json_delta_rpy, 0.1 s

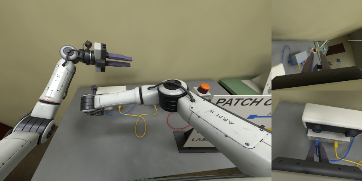R 493 163 46, 48 2 -88, 2 -100 -1, 14. L 596 2 318, 21 -94 -27, -15 -30 94, 26. Base. Head -4 46. Camera 149 -6 557, 70 -5 -72, -7 -100 0

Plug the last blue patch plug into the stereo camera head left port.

{"right": {"position": {"x": 3.0, "y": 0.3, "z": 0.1}, "grip": 0.00}}
